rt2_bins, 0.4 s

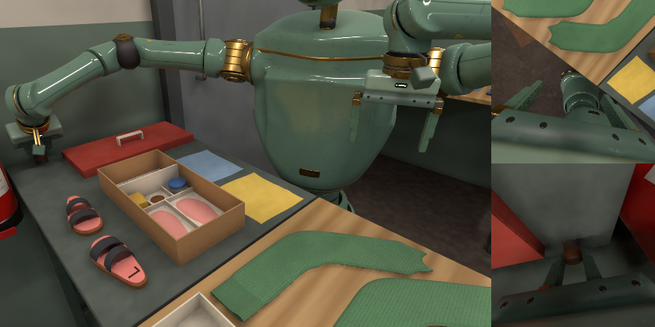R 444 -705 37, -23 -52 -82, 91 -41 0, 32. L 370 161 183, 0 0 -100, 0 -100 0, 110. Base. Camera 954 105 414, -82 -32 -47, -36 93 0

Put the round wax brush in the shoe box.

0 131 147 175 128 128 128 200 128 128 128 128 128 128 0 128 128 128
